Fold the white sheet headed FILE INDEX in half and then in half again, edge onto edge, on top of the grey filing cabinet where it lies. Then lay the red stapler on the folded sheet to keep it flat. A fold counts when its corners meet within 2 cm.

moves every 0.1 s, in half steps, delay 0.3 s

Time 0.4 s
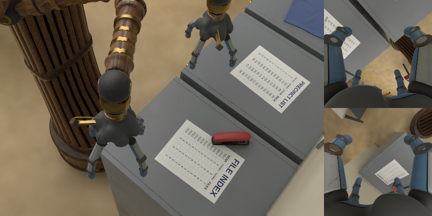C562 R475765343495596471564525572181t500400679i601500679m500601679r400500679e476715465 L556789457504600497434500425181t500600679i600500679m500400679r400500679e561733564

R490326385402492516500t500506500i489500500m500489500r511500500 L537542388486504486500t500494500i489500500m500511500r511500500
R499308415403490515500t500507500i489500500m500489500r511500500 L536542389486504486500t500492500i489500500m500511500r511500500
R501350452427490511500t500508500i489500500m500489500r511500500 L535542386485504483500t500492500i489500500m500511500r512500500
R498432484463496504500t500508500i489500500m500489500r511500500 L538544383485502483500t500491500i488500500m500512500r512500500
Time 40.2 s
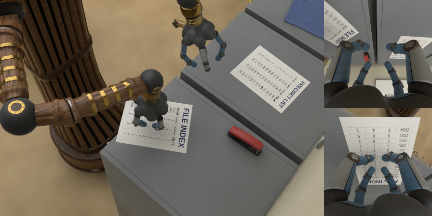C562 R501832407500600500582500558037t500471680i529499680m500528679r473500679e404749369 L553801456532590472497530595071t500546679i546500679m500454679r455500679e557719576

hold
hold
hold
R496502499
hold
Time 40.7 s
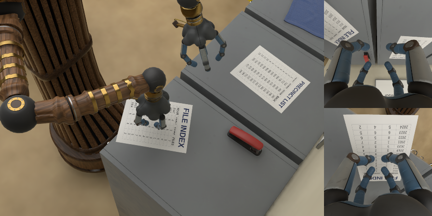C562 R502829406500600500582500558036t500473679i528500679m500528679r473500679e405746369 L553801456532590472497530595071t500546679i546500679m500454679r455500679e557719576

hold
hold
R516500484515502496500t500506499i494500499m500495500r505500500 L445510478493500493500
R532500466532502492500t500512499i489500499m500490500r510500500 L394520453488500485500
R536502454536502493500t500504500i497500500m500496500r503500500 L373524439488498482500e500506377
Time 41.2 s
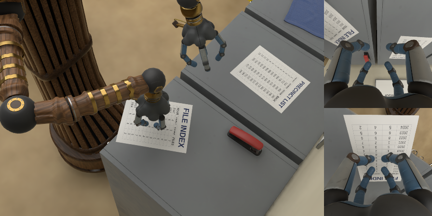C562 R502830406500600500582500558036t500473679i528500679m500528679r473500679e405746369 L553801456532590472497530595071t500546679i546500679m500454679r455500679e557719576

R533504450534504492500t500507496i489500494m500489494r511500494 L372524436488498482500e495516364
R536504457536504490500t500502500i498500500m500497500r503500500 L376526441485500483500
R537502462534504492500t500503501i498500501m500498501r502500501e518556509 L381522447485500483500
R536502468532504492500m500500503r500500503e525546512 L387520453487500484500
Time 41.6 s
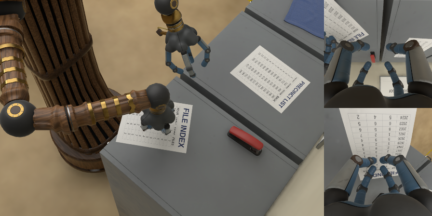C562 R509830401504598518582487556020t500481679i520500679m500521679r479500679e403755368 L536804448540585466500537593072t500546679i546500679m500454679r455500679e557719560

R536500471530502491500t500504498i494500497m500494497r506500497e535544516 L392522456487500487500
R533502472529502493500t500514492i480500488m500479488r521500488e542544521 L394522458487500487500
R534502470529504493500t500502499i497500499m500496498r504500498e554538524 L395520456488500485500
R534504470529504493500t500503498i495500497m500494497r506500497e562534530 L398524455488498485500
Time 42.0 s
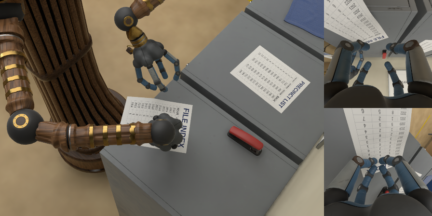C562 R517830392510589544582468547014t500484679i518500678m500518679r482500679e405766369 L510809435551575458505547588072t500546679i546500679m500454679r455500679e550723527

R534504470529504493500t500498501i502500501m500502501r498500501e570524535 L401526460488498485500
R532504473528504495500 L404532467488500485500
R521516487517502497500 L412558487491500492500e400518409
R508532503t500501500i499500500m500498500r502500500 L423588511495500497500e401508421
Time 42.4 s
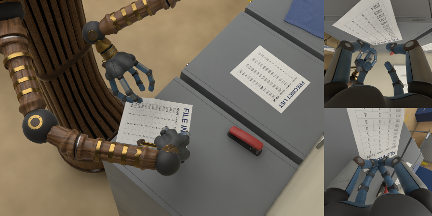C562 R525831385515576563581454536004t500488677i512500676m500512676r488500676e414775374 L488814424559565452509554584072t500546679i546500679m500454679r455500679e534730496

R501534510498500499500t500506497i492500496m500491495r509500495 L442606521e428542442
R497528508t500510494i487500492m500486491r514500491 L463618523
R499520504t500497502i503500503m500504503r496500503 L484582516
R502516504 L497530508
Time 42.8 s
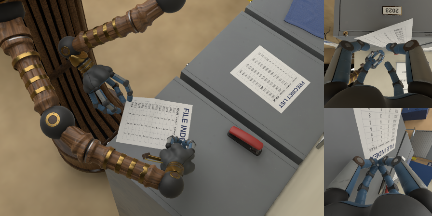C562 R530835380518566573580447528007t500487677i514500676m500513677r487500677e424779380 L468827420564557448513559580072t500546679i546500679m500454679r455500679e511736475

R501512506t500496502
R498510506
R498510506t500496502r496499501
Rt500495503r495498502 L501498503
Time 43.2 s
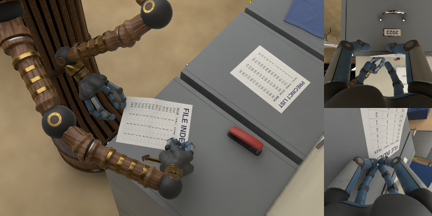C562 R530840381518566573580447528007t500487678i514500678m500514678r487500678e425781381 L463845422564556448513559580072t500546679i546500679m500454679r455500679e504747469

Rt500493504
Rt500492504r494496503
Rt500491504r493496503
Rt500490505r493496504
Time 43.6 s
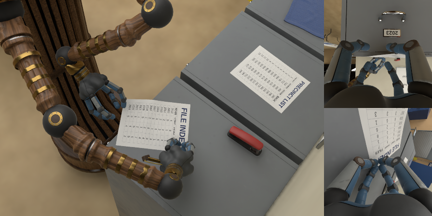C562 R530840381519566573580447528007t500489676i515500679m500516679r488502677e426781381 L463844423564557448513558580072t500546679i546500679m500454679r455500679e504747469

Rt500490505r492496504 L502500504
Rt500489505r491495504
Rt500489505r491495504 L502500504
Rt500488506r490495505
Rt500488506
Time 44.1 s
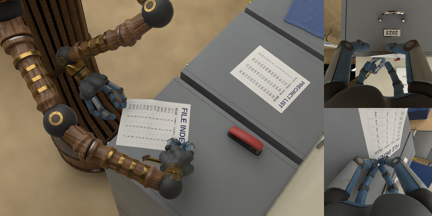C562 R530840381518566573580447528008t500488677i515500679m500516679r487501677e426781381 L464845422564557448513558580072t500546679i546500679m500454679r455500679e504747469

Rt500487506r489495505 L501498503
Rt500487506 Lt500499500i499500500m500501500
Rr488495505 L515498488t500496500i496500500m500505500r504500500
Rt500486507 L536498471500498500500t500496500
Rr487495506 L548498460500496500500t500496500i496500500m500505500r504500500
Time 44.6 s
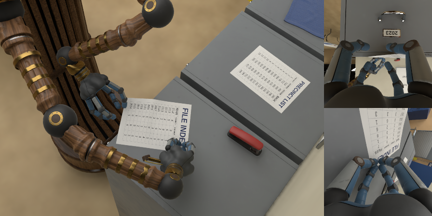C562 R530840381519566573580446528009t500487677i515500679m500516679r487500678e426781381 L464845423564557448513558580072t500546679i546500679m500454679r455500679e505747469

Rt500485507 L548498460500496500500t500496500i496500500m500505500r504500500
L535496473499496502500t500496500i496500500m500505500r504500500
Rt500485507r486496506 L514494490497498505500t500496500i496500500m500505500r504500500e518502512
Rt500484507 L502492501493498507500t500496500i495500500m500506500r504500500
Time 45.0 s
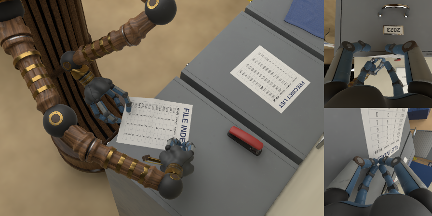C562 R530840381519566573579446528010t500486678i515500679m500516679r486500678e426781381 L470845417565557449512558580063t500541679i542500679m500459679r458500679e507745471

L501492506493498507500t500496500m500506500r504500500
Rr485496506 L501492503494498506500t500496500i495500500m500506500r504500500
Rt500483507 L501494503494498506500t500496500i495500500m500506499r505500500
Rr484496506 L501496503494498506500t500496500i495500500m500506499r505500500
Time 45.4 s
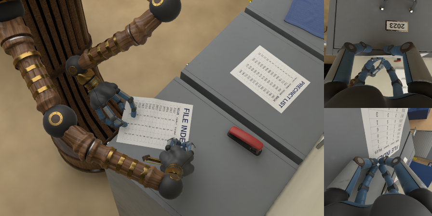C562 R530840381519566573579446528010t500486678i515500679m500516679r486500678e426781381 L475844413564558450508560579051t500536679i537500679m500465679r463500679e511744473

L502494504494498506500t500496500i495500500m500505500r505500500
L502494504494496506500t500496500i495500500m500504500r505500500
Rr483496506 L501494503494496506500t500496500i495500500m500504500r505500500
L501494503496498507500t500496500i495500500m500505500r505500500
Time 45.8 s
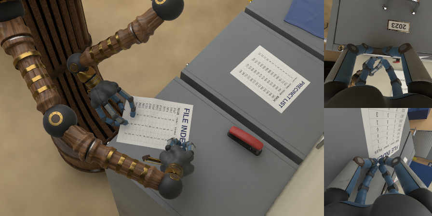C562 R530840381519566573579446528010t500486678i515500679m500516679r486500678e426781381 L475843413563558448504564577039t500531679i531500679m500472679r468500679e513744475

L502492501496498507500t500496500i495500500m500505500r505500500
Rr483497507 L503492502494498506500t500496500i495500500m500505500r505500500
Rt500483506 L502494504494498506500t500496500i495500500m500505500r505500500
L502494504493498507500t500496500i495500500m500505500r505500500
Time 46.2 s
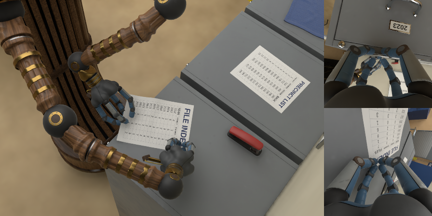C562 R530840381519566573579446528010t500486678i515500679m500516679r485500678e426781381 L475842413561559447499567574029t500526679i526500679m500477679r474500679e515744476

Rr482497507 L501494503494498506500t500496500i494500500m500505500r506500500
L503494502494498506500t500496501i494500500m500506500r506500500
Rr482497508 L503494502494498506500t500495500i494500499m500506499r506500499
Rr482498508 L502494504494496506500t500495500i494500500m500506500r506500500
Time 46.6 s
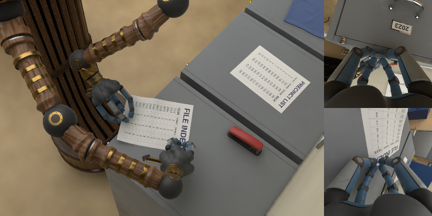C562 R530840381519566573579446528011t500485678i515500679m500516679r485499678e426781381 L475840413559559445494571571018t500521679i520500679m500483679r480500679e518744478

L501494503494496506500t500494500i494500500m500506500r506500500
Rt500485507 L502494501494498506500t500495500i493499499m500508501r506500500
L502494501494498506500t500494499i490499499m500510499r508500499
Rt500486507 L502496504497498505500t500493499i489499500r511500500
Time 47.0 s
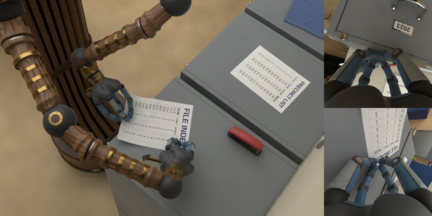C562 R530839381519566573579446528012t500484678i515500679m500516679r485499678e426781381 L476839413558559444490573567007t500515679i514501680m500488680r486500679e520744480

Lt500492499i488499498r512500498
L501498503t500492499i493499496
Rr482497507 Lt500489494i481499492m501519491r520500491
Lt500481488i469499483m501532482r533501482
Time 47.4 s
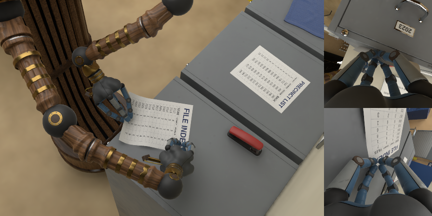C562 R530839381519566573579446528012t500484678i515500679m500516679r485500679e426781381 L476838413556560443485575564003t500512681i512501683m499489684r487500683e522745481

Rt500486506 Lt500474482i458499474m501542473r544501473
Li459499474m502542473
Rr481497507 Lr543500473
hold
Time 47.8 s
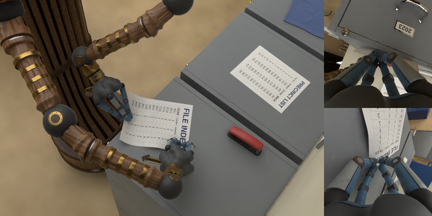C562 R530839381519566573579446528011t500485679i515500679m500516679r485500679e426781381 L476838413556560443485575564001t500511682i510501684m498490684r488499685e522744481

hold
L517482500502500526500e550472548
L534466499505500549500e593456598
Rt500487505 L542460502507500558500
